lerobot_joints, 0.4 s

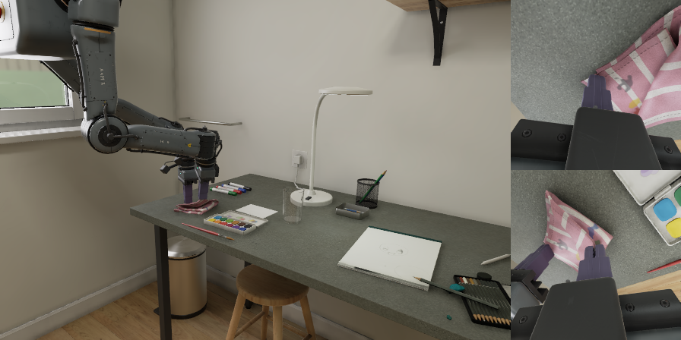R joints -3 -7 15 89 -51 -78 65, 406 -185 820, 10 24 -97, -49 -83 -26, 2. L joints 33 -11 -48 35 -37 -60 55, 445 -61 766, 0 -1 -100, -42 -91 1, 0. Torso joints 574. Base. Camera -415 -1075 1199, 76 61 -23, 63 -78 1
{"right_j1.pos": -3.2, "right_j2.pos": -6.9, "right_j3.pos": 14.6, "right_j4.pos": 89.3, "right_j5.pos": -50.8, "right_j6.pos": -78.3, "right_j7.pos": 65.4, "right_grip.pos": 2, "left_j1.pos": 32.9, "left_j2.pos": -11.2, "left_j3.pos": -48.2, "left_j4.pos": 35.1, "left_j5.pos": -37.5, "left_j6.pos": -59.7, "left_j7.pos": 55.3, "left_grip.pos": 0, "t1.pos": 573.6, "forward.pos": 0.0, "left.pos": 0.0, "turn_left.pos": 0.0}

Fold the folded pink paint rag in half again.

{"right_j1.pos": -3.2, "right_j2.pos": -6.9, "right_j3.pos": 14.6, "right_j4.pos": 89.3, "right_j5.pos": -50.9, "right_j6.pos": -78.3, "right_j7.pos": 65.4, "right_grip.pos": 0, "left_j1.pos": 32.7, "left_j2.pos": -9.3, "left_j3.pos": -42.7, "left_j4.pos": 37.2, "left_j5.pos": -42.8, "left_j6.pos": -59.5, "left_j7.pos": 55.5, "left_grip.pos": 27, "t1.pos": 573.6, "forward.pos": 0.0, "left.pos": 0.0, "turn_left.pos": 0.0}
